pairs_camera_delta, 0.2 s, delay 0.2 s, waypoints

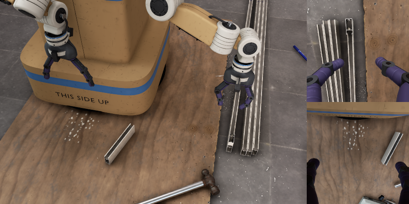R -262 -72 1008, 1 68 74, 97 16 -16, 126, tips 0 -74 146, 0 74 147. L 264 6 1087, -3 75 66, -97 -18 17, 53, tips 0 38 147, 0 -32 147. Camera 961, -1 -68 -74

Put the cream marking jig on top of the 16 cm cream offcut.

R: position x=+0 y=+0 z=+0 rotation rx=-0.1 ry=+0.0 rz=+0.0 | L: position x=-1 y=+17 z=+0 rotation rx=+1.5 ry=+0.4 rz=-0.7 grip=-14 thumb thumb_x=+0 thumb_y=-8 thumb_z=-2 index index_x=+0 index_y=+14 index_z=-4
